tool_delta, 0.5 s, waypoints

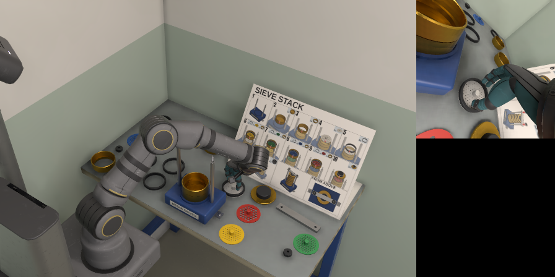R 97 1171 1143, 0 100 0, -43 0 90, 43, tips 13 10 105, 18 65 105, 3 66 105. Base. Camera 1207, 1 65 76, 100 -1 0

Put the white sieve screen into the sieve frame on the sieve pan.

R500500500500500500492t500505500i500498500m500497500 B500500500
